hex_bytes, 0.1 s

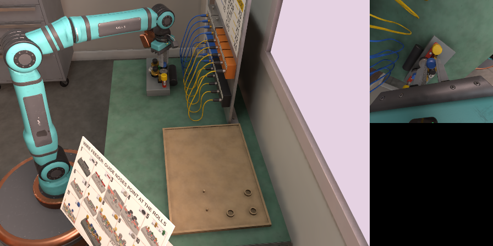R -81 859 1241, 0 100 -1, -60 -1 -80, 23. Base. Camera 1018, 1 71 70, 100 -2 0

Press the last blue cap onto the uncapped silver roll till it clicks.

79C7AA85A800800800FFF800800800
